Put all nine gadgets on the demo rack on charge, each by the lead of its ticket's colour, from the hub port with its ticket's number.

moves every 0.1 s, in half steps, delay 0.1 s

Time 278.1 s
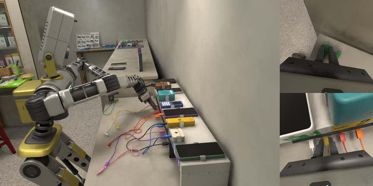C521 R515640534554584501503500400028e460575469 L436652604489587549598500521015e386583618

hold
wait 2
R497490499501498502500
R491480499
R478464499499500504500
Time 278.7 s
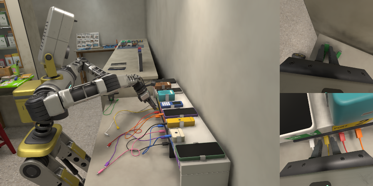C521 R514638534553585502504500400028e460573468 L436652604489587549598500522015e386583618

R463456496500502506500
R449456485501512508500
R439468474499524511500
R437480468499532509500
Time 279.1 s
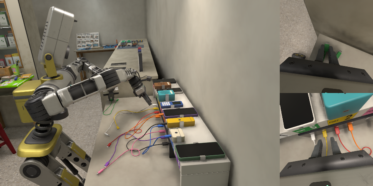C521 R504629531548587498496500400028e461566464 L436652604489587549598500522015e386583618

R442490467500534506500
R449494467500536506500e497478492
R451498466500536506500
R451500468502534506500
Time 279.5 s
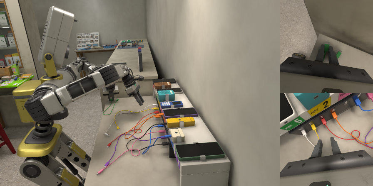C521 R493627525543589487470500404028e460561462 L436652604489587549598500522015e387582618

R452502470502534506500
R454502469502534506500
R454504469501534504500
R456506468501534504500e498492494
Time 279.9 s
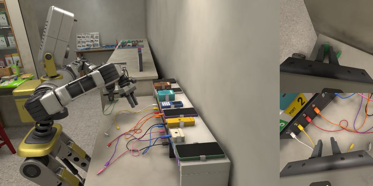C521 R482628518536591479448500415028e461560460 L436652604489587549598500522015e387582618

R456508468501534504500
R460510467501534504500
R460512469501534504500
R458516470501534504500
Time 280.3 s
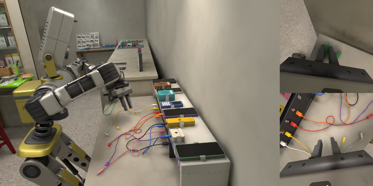C521 R472630511526592471426500433028e461559458 L436652604489587548598500521015e386583618

R459520472503534503500
R460526469503536503500
R461534471503534503500
R461540473503530501500
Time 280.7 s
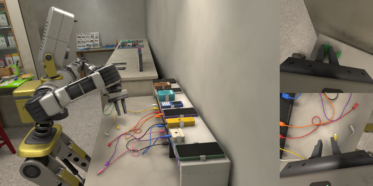C521 R465636505518593468413500451028e463562455 L436652604489587548598500522015e386583618

R466542475503526501500e504508494
R475534483503518501500e492478507
R488520489503512501500e479452518
R494508496
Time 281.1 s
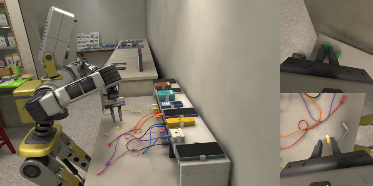C521 R459643501512594468407500464028e462558456 L436652604489587549598500522015e387582618

R499502498
hold
hold
R501506502
